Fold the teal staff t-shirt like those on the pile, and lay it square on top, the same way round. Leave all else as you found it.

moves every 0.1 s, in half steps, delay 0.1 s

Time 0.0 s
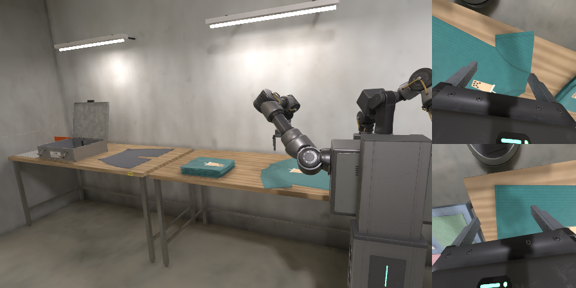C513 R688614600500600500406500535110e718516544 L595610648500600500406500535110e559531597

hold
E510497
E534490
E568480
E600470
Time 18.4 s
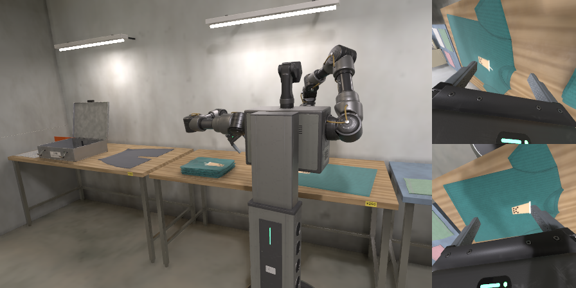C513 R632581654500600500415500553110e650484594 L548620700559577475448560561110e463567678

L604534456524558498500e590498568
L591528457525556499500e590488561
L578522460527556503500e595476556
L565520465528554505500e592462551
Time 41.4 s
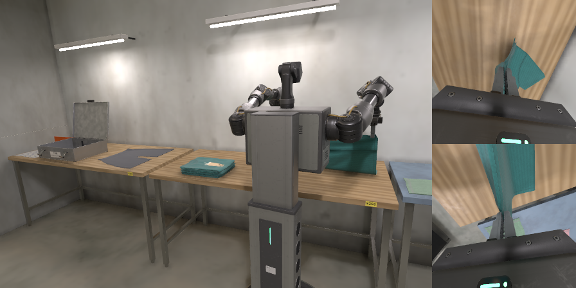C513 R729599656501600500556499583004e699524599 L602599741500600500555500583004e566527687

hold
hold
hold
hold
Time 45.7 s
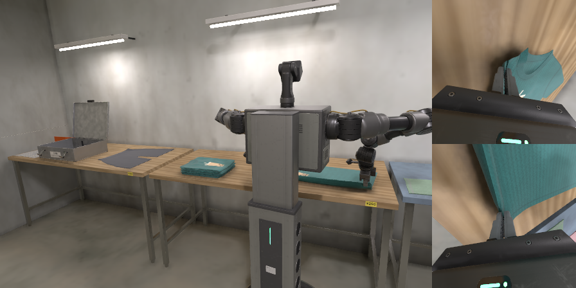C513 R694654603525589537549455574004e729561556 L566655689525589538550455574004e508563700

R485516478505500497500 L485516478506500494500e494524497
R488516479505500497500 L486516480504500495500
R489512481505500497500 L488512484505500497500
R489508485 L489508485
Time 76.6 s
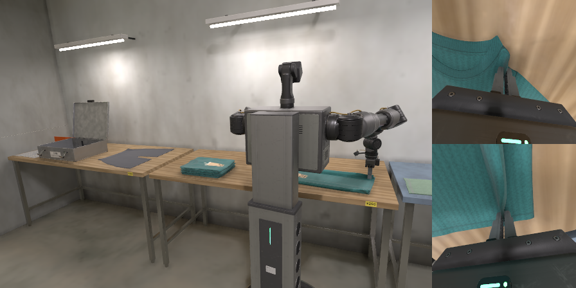C513 R722658643500600500555500583004e715558590 L595658729500600500555500583005e548561700

R492472486 L490470487
R489470485 L489468485498500501500
R490468483 L487466482
R488466479 L486462480
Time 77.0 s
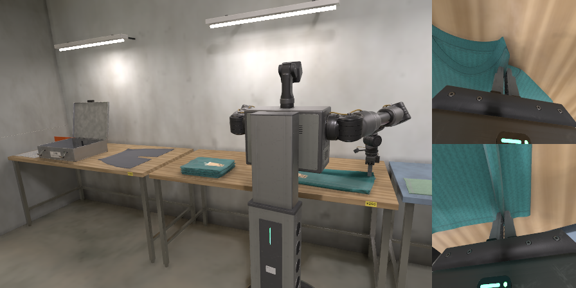C513 R720653640500600500555500583004e717554586 L593652726500600500555500583005e544556701

R487464477 L485460478
R485464478 L485462478e476470502
R489476485 L489474485e482474501
hold
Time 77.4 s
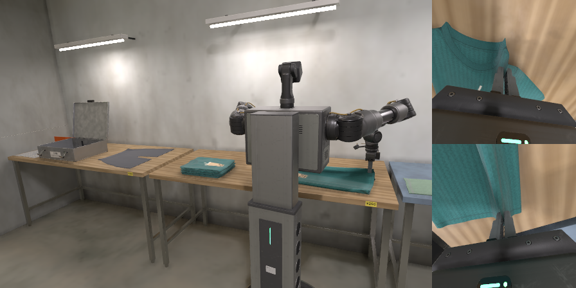C513 R717646636500600500555500583004e720549582 L591645722500600500555500583005e539551701

hold
hold
R500500500
hold
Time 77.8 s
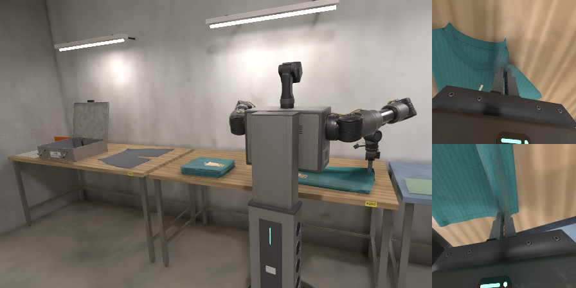C513 R717646637499600500555501583004e719549582 L591645722500600499555501583005e539551701

hold
hold
hold
hold
hold
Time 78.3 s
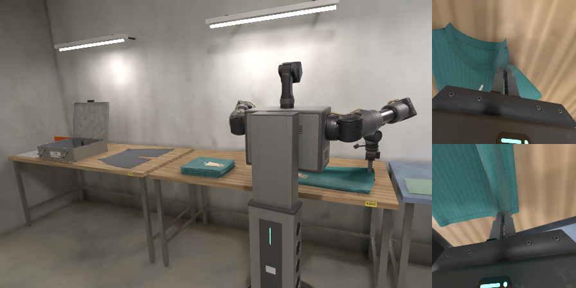C513 R717646636499600500555501583004e720549582 L591645722500600499555501583005e539551701

hold
R493482488 L491482489
R484466477501500497500 L484464477502500499500
R479454468 L479452471
R478454466 L477452467
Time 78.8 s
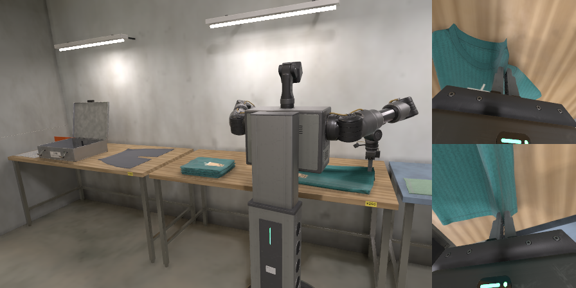C513 R716642634501600500555500583004e721546578 L589641720500600500555500583005e534547701

R478454466 L477452467
R479458468 L477454467e474458494
R478458466 L477454467e474450492
R476458463 L475454464e472454491
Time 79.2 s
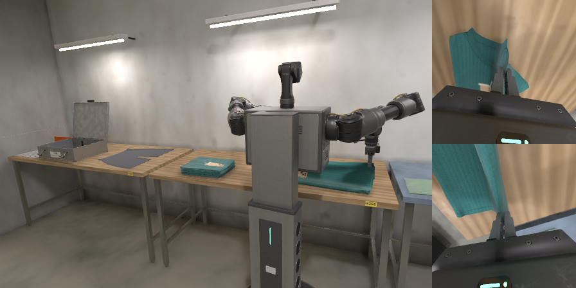C513 R711634627501600500556499583004e723540571 L584632713500600501555499583005e528539700

R475458461 L473454460
R475458461 L473454460e471460489
R475458464e499460470 L474456462e473452485
R476460463e495452471 L474458462e473456485
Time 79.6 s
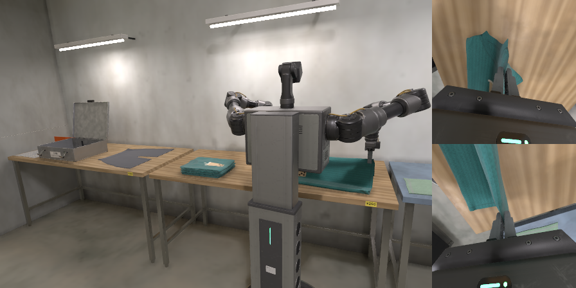C513 R707625620501600501555499583004e724535564 L579623706500600501555499583005e522531698

R475462461e495458471 L473458460
R473462460 L471460461
R474464462 L472462463
R477466465 L475464464e477466483
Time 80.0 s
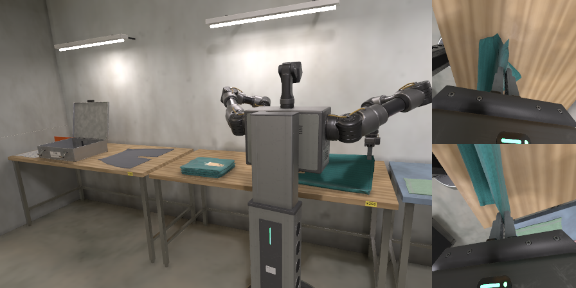C513 R702618612501600501555499583004e723528558 L574615698500600501555499583005e515525696

R478468466 L478466466e479456480
R479470468e494470473 L478468466e482462480
R480474470e490464478 L479472468
R481476472e492468477 L480474472
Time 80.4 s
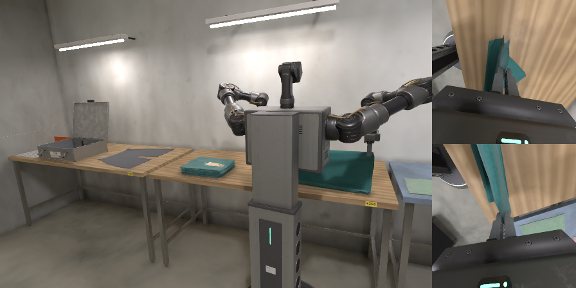C513 R698612606501600500555499583004e722523553 L570608691500600501555499583005e511519692

R483478475 L482478476
R485482478 L484482479
R490486483 L487486482
R492490486 L492488486
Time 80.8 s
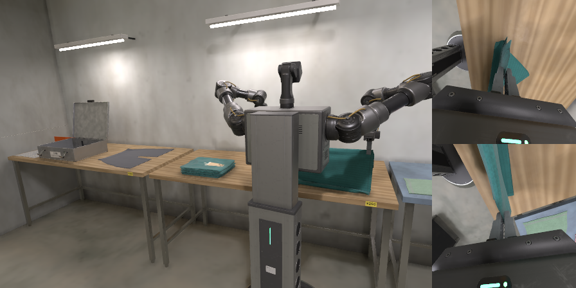C513 R694608601501600500555499583004e722520549 L566604687500600500555499583005e507516690

R495494491 L495492491
hold
hold
hold
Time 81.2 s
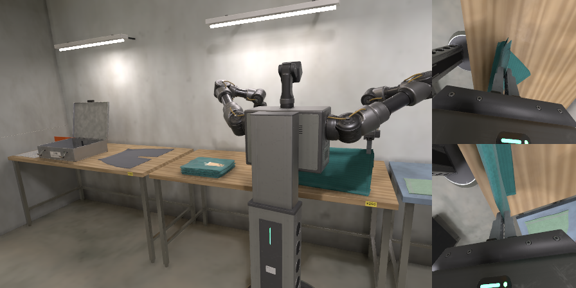C513 R694607600501600500555499583004e722519549 L565603685500600500555500583005e507516690

hold
hold
hold
hold
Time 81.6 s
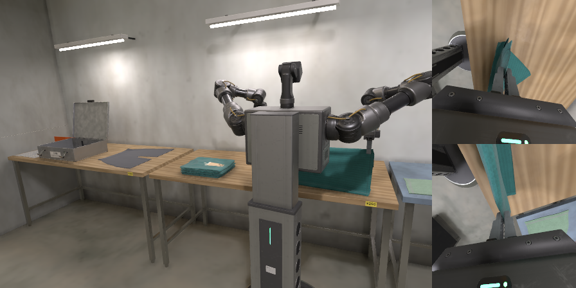C513 R694607600501600500555500583004e722519549 L566603685500600500555500583005e507516690

hold
hold
hold
hold
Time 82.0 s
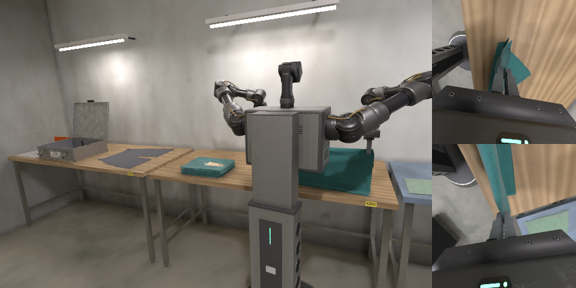C513 R694607600501600500555500583004e722519549 L566603685500600500555500583005e507516690

hold
hold
hold
R503504505498500501500 L503506505499500503500
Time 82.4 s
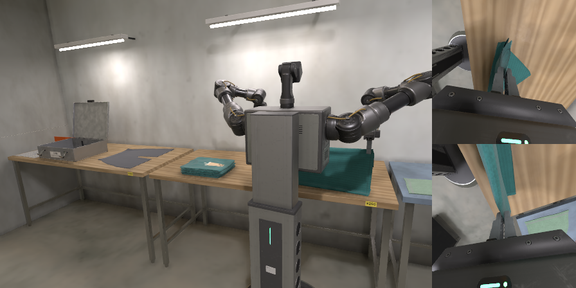C513 R694607600501600500555500583004e722519549 L566603685500600500555500583005e507516690

R506512510 L506512510
R510518513 L508518514
R511522515498500501500 L509522516
R512522516 L510524517498500501500
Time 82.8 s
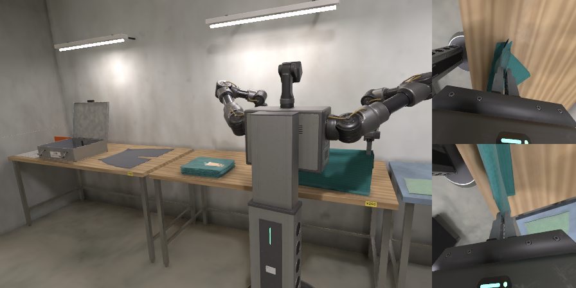C513 R695610602500600499555501583004e722521551 L567606688499600500555501583005e509518691

R513524518498498501500 L513526518
R514526520 L515528522498500501500
R515530522498500501500 L516532523
R516532523 L517534525498500501500
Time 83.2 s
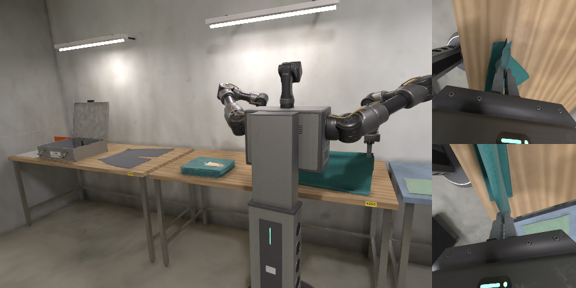C513 R698615606499600498555502584004e723525556 L570612692498600498555502583005e513521694

R517534525498500501500 L515534526
R518532527498500501500 L516534528498500501500
R519534526498500501500e498516529 L519536528
R520536528498500501500e498516529 L521538529498500501500e533518509
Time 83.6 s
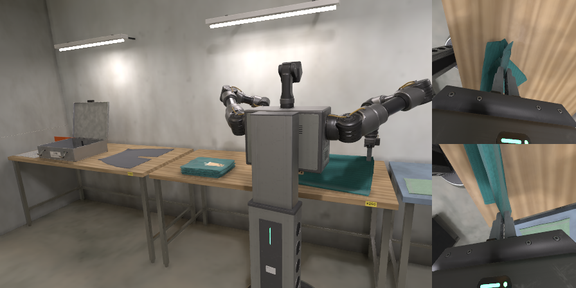C513 R701622611498600496555504583004e723528561 L573619697497600497555504583005e518526696

R521536529498500501500e497520532 L521540529498500501500
R520538530498500501500e499524531 L521540532499500503500
R521538532498500501500e497524532 L521540532498500501500
R521538532498500501500e497526532 L521540532498500501500
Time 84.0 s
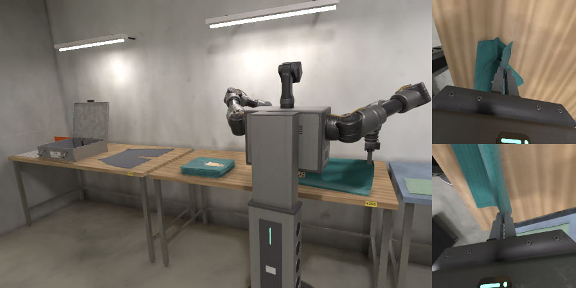C513 R705629617497600495555506583004e722533568 L577627703496600495555506583005e525531698

R521536532498500501500e493522536 L521540532498500501500
R521536532498500501500e493524536 L522540534498500501500
R522538531498500501500e496534533 L522540534498500501500
R522538531498500501500e498544529 L522540534499500503500
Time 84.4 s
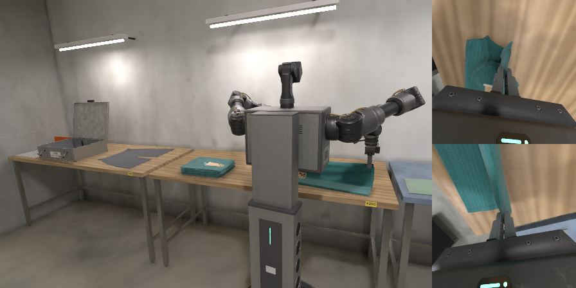C513 R709637624496600493555508583004e721538575 L581635710495600493555508583005e532536699

R522538531498500501500 L524540534499500503500e537538504
R521536532497500502500 L523538533498500501500e535548505
R521534532 L521538532498500501500
R521532532498500501500 L519536533498500501500
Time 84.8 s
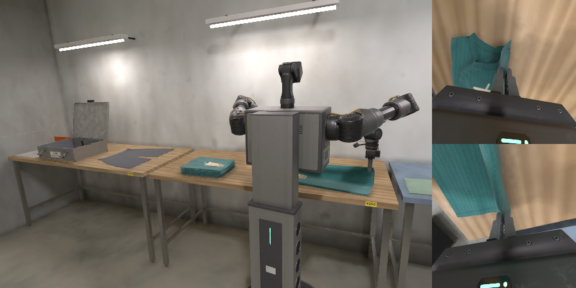C513 R713644630494599491555510583004e719545582 L586642716494599492555510583005e540544700

R519532528498500501500 L521536532
R520532528 L521534529498500501500
R520530528498500501500 L521532529
R518528527 L519530529
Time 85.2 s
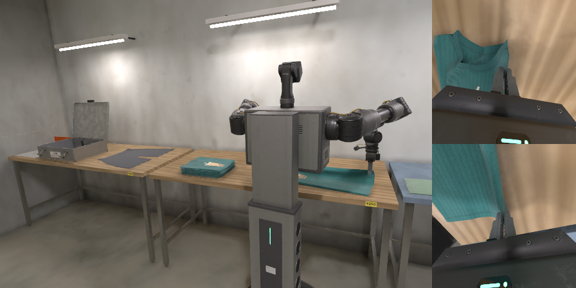C513 R717650636493599490555512583004e716550589 L590649722493599490555512583005e549551699

R517526525498500501500 L518528527498500501500e541544491
R516524523e485538527 L515528526
R515522522498500501500 L515526522
R514522520 L515522522501500502500
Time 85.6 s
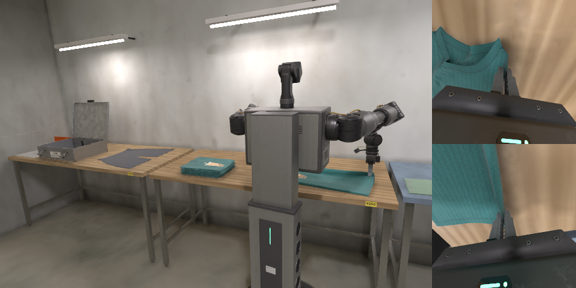C513 R720655640493599489555513583004e712557595 L593655728493599489555513582005e557559697

R513518518 L514520520
R511516515 L510518517
R508512514 L508514514500500500500
R505508509 L505508509
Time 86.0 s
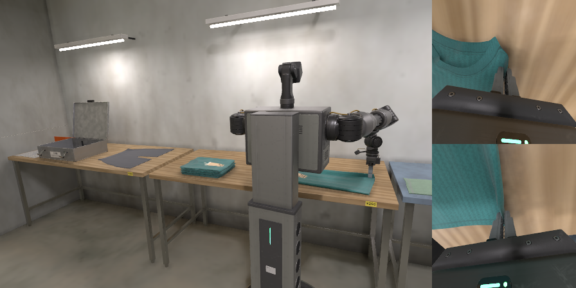C513 R723659644492599489555513583004e708561599 L595658731492599489555514582005e564564694

hold
hold
R500498500498500501500
hold
